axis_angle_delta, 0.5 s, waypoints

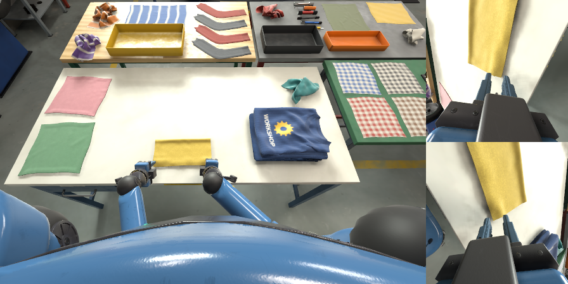R 419 14 843, 61 7 -79, 79 -7 61, 28. L 410 275 843, 62 -4 -78, -78 -2 -62, 26. Base. Head 0 62. Camera 93 -1 1666, 47 0 -88, 0 -100 0

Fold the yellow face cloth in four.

right position: -0.7 -1.2 4.5; rotation: -0.03 0.91 -0.40 16.5; gripper: 2.8
left position: -1.0 1.2 4.5; rotation: 0.20 0.98 0.04 12.8; gripper: 2.9
base: 0.0 0.0 0.0
